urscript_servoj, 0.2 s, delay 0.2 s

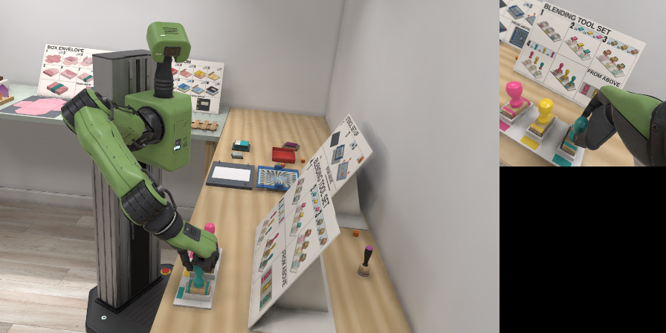R joints -36 125 74 52 113, 527 -427 88, -8 22 -97, 86 50 4, 16, tips 15 25 124, 15 68 126, 7 45 63, -10 43 56. Torso joints 513. Base. Camera 975 -1087 675, -43 82 -39, 86 50 10
servoj([-0.6335, 2.1872, 1.2898, 0.9034, 1.9754])
rq_move(211)
set_thumb([0.015, 0.025, 0.124])
set_index([0.015, 0.068, 0.126])
set_middle([0.007, 0.045, 0.063])
set_ring([-0.010, 0.043, 0.056])
set_torso([0.513])
set_base([0.000, 0.000, 0.0000])

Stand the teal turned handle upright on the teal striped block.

servoj([-0.5875, 2.2253, 1.2226, 1.0371, 2.0056])
rq_move(182)
set_thumb([0.015, 0.017, 0.124])
set_index([0.015, 0.077, 0.126])
set_middle([0.006, 0.044, 0.072])
set_ring([-0.010, 0.040, 0.065])
set_base([0.000, 0.000, -0.0001])
